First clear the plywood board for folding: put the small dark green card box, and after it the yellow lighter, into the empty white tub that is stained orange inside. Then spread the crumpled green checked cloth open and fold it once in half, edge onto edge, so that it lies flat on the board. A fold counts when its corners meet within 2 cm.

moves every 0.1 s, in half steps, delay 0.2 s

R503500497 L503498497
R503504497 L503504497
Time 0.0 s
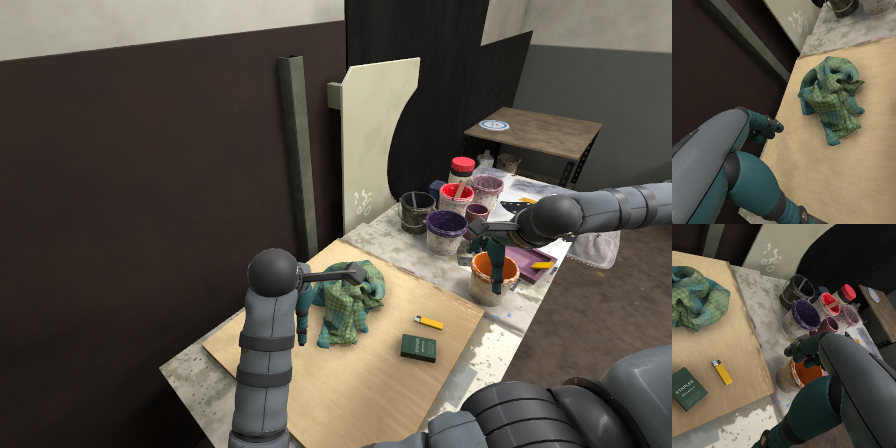C536 R571615373500600500494500600096t515488623i521606624m504606625r487607622l472604602e641565347 L480617347500600500506500400096t515512623i521394624m504394625r487393622l472396602e478611274

R501518498e497520501 L501516498e499516502
R501534498e497536501 L501532498e499534502
R501546498e497546501 L503546499e500544500
R503548499e499548502 L503550497e502546496
R503546497e499546502 L503546497e501544498
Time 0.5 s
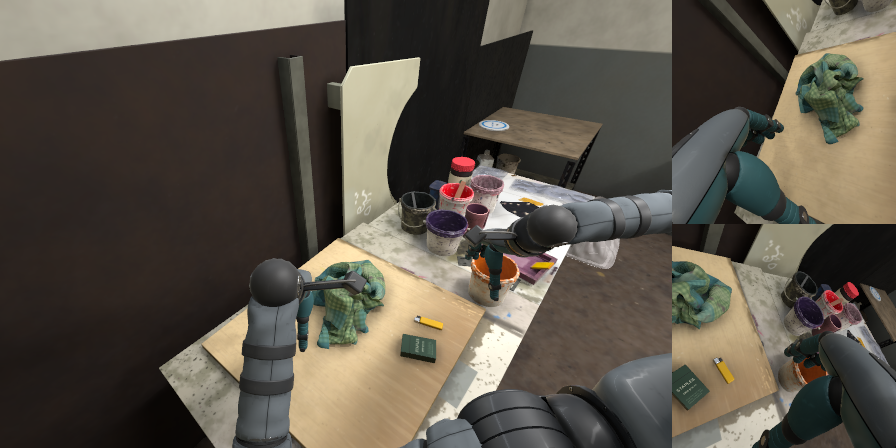C536 R571624373500600500494500600096t515488623i521606624m504606625r487607622l472604602e641571347 L480625347500600500506500400096t515512623i521394624m504394625r487393622l472396602e478618273

R503542497e497542501 L501540498e500540500
R502538496e497540501 L501536498e499538502
R501534498e497538501 L502534496e499536502
R503524499e498532499 L503524497e494528504
Re498518499 L503510499e494514504
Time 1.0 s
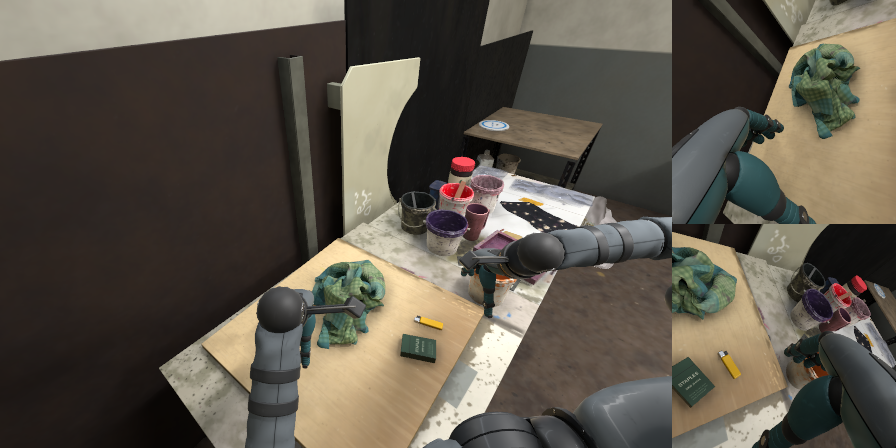C536 R571634372500600500494500600096t515488623i521606624m504606625r487607622l472604602e641583347 L480635347500600500506500400096t515512623i521394624m504394625r487393622l472396602e479630273

hold
hold
R502502496
hold
hold
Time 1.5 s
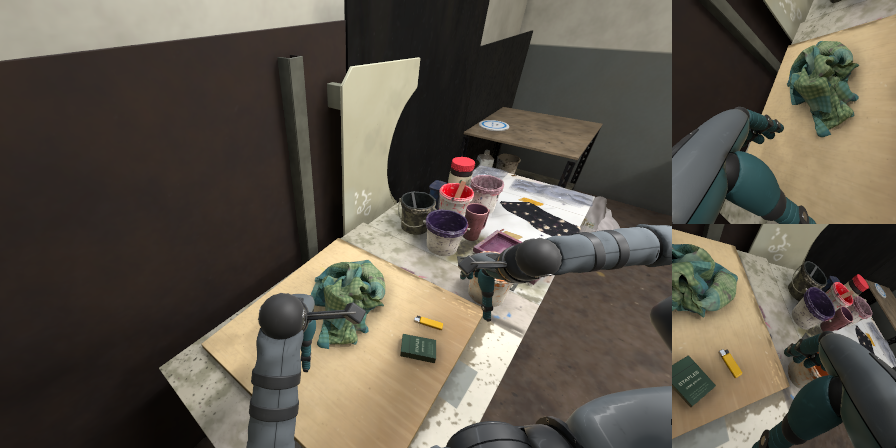C536 R571635372500600500494500600096t515488623i521606624m504606625r487607622l472604602e641585347 L480637347500600500506500400096t515512623i521394624m504394625r487393622l472396602e478632274

Rr500498500
Ri501500500m501500500r500475500l501490505
Ri502500500m502500500r501445484l504460505
Ri502500500r502441459l507438483
Rr502462446l506448457
Rr501487462l503476456
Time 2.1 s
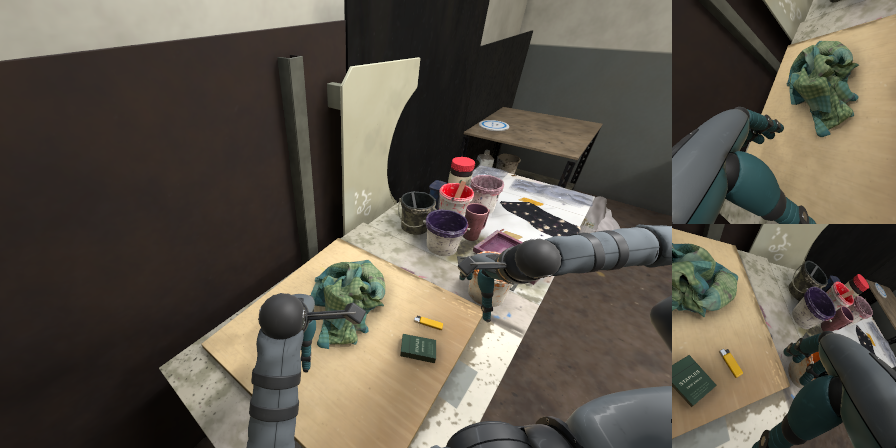C536 R571636372500600500494500600096t515488623i523605624m506606625r488552605l476562606e641585347 L480637347500600500506500400096t515512623i521394624m504394625r487393622l472396602e478632274

Rr501499484l500498473
Rr501500496l500500493
R500504500501502503500t500503501i501494501m500497500l501500496
R488524501501506512500t500505501m500495500r500500499
R476548500502510521500i500496501l500501498
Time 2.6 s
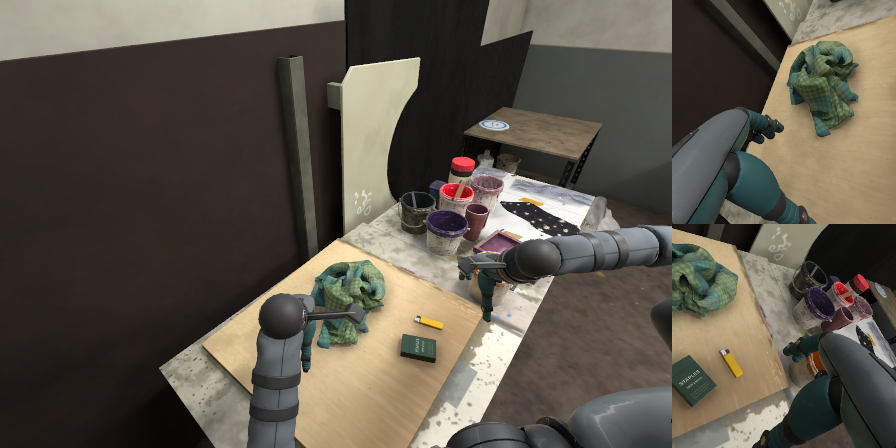C536 R571636373500600500495500600096t515488623i523604625m506606625r490540567l479538561e641585347 L480637347500600500506500400096t515512623i521394624m504394625r487393622l472396602e478632274

R466564503503514528500t500505501i500497500m500497500
R461574505503518532500t500501500i499500500
R458580506504518535500i500501500
R459580504504518535500
R459578504503518532500
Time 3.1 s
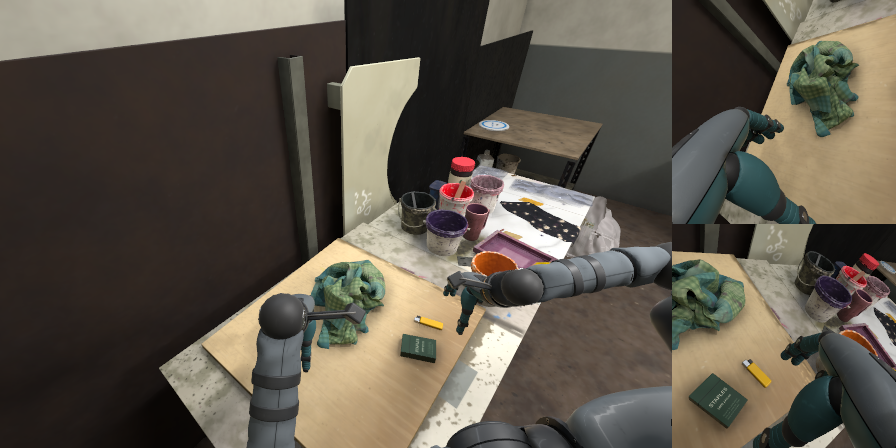C536 R560654374474597504509498600091t515494624i523600625m506601625r490540566l478539560e638599349 L480637347500600500506500400096t515512623i521394624m504394625r487393622l472396602e478632274

R462572503504518530500
R471558502504514526500
R480540500503510519500
R493518501
hold
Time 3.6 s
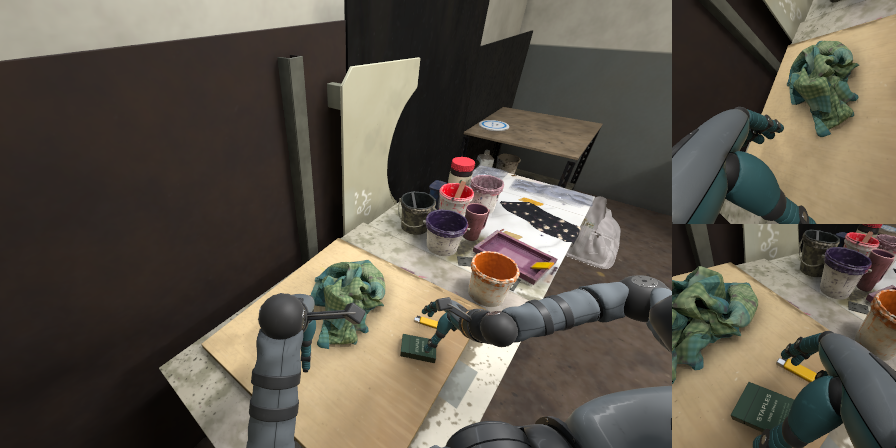C536 R550671376452587511523500597092t515493624i524600626m506601625r490540566l478539560e633616348 L480637347500600500506500400096t515512623i521394624m504394625r487393622l472396602e478632274

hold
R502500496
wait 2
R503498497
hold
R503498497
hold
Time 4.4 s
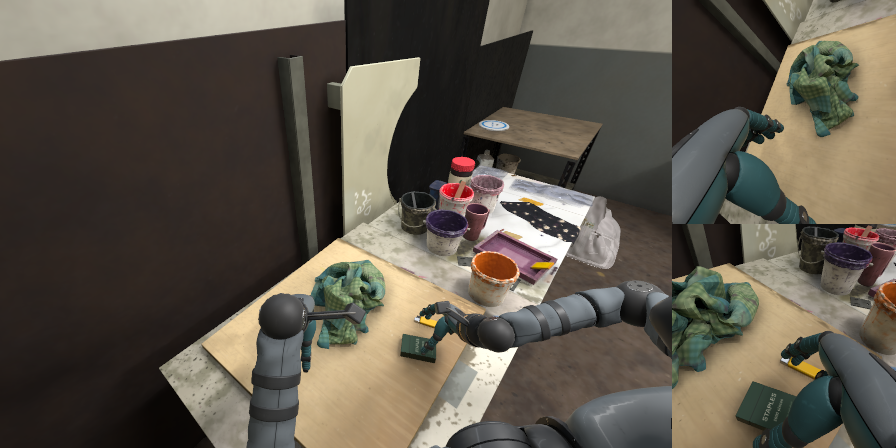C536 R549671375452587512524500597092t515493624i524600626m506601625r490540566l478539560e633617348 L480637347500600500506500400096t515512623i521394624m504394625r487393622l472396602e478632274

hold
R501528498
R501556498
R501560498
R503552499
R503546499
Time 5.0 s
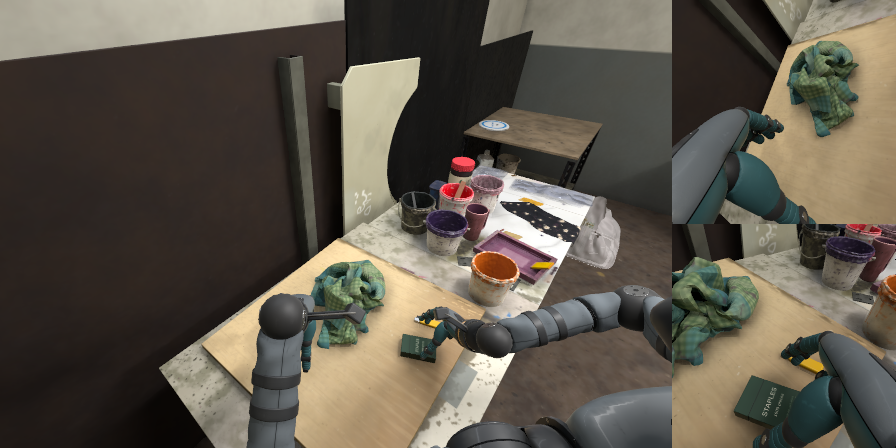C536 R549681375452587512524500597092t515493624i524600626m506601625r490540566l478539560e631622347 L480637347500600500506500400096t515512623i521394624m504394625r487393622l472396602e478632274

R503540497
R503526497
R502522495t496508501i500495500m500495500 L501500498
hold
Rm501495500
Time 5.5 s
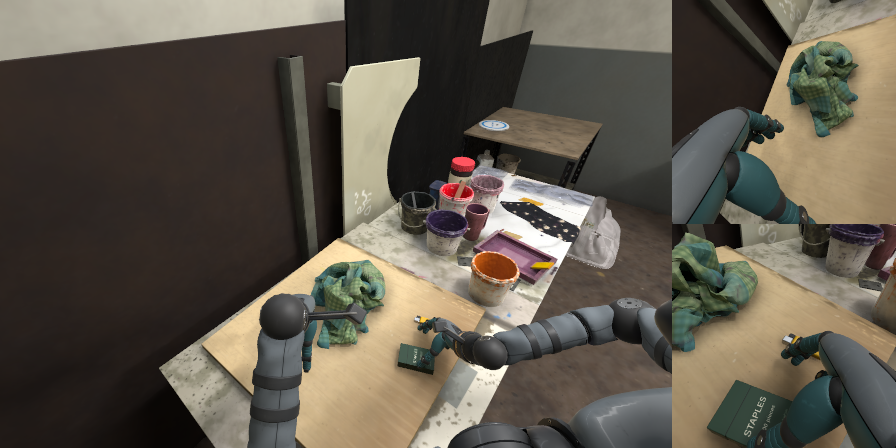C536 R550687376450586511523502597093t521491623i524599626m506600625r490540566l478539560e632625345 L480637347500600500506500400096t515512623i521394624m504394625r487393622l472396602e478632274

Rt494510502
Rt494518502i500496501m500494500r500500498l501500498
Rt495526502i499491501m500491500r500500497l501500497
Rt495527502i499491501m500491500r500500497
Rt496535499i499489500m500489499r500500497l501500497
